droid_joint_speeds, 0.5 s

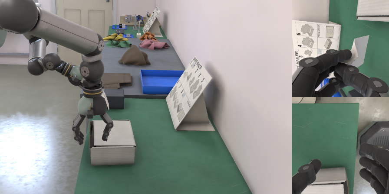R joints 101 48 -121 108 -66 0 -36, 488 -279 198, 0 0 -100, -100 -6 0, 59, tips 0 -39 145, 23 38 146, 0 38 146, -23 38 147. L joints 23 49 -88 130 78 -53 15, 484 197 208, 87 2 -49, -49 -2 -87, 0, tips 0 2 142, 23 7 141, 0 -8 149, -23 11 141. Torso joints 836. Base. Camera 568 -1405 758, 8 93 -35, 100 -7 4

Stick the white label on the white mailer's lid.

[0.00, 0.00, 0.00, 0.00, 0.00, 0.00, 0.00, 0.53, 0.000, 0.000, 0.000, 0.000, 0.000, 0.000, 0.000, 0.000, 0.000, 0.000, 0.000, 0.000, -0.44, -1.22, 0.86, -0.47, 0.03, 0.04, -1.11, 1.00, 0.000, 0.000, 0.000, 0.000, 0.002, 0.000, 0.000, 0.002, -0.002, 0.000, 0.000, 0.000, -0.001, 0.000, 0.000, 0.000]
